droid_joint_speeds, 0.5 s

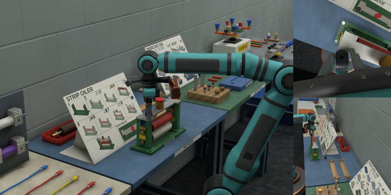R joints -8 -28 119 0 88 167, 373 46 996, 0 0 -100, 37 -93 0, 40. Base. Camera -169 1783 1724, 28 -90 -34, -95 -30 0

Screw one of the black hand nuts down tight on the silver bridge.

[0.00, 0.00, 0.00, 0.01, 0.01, -1.63, 0.64, 0.000, 0.000, 0.000]
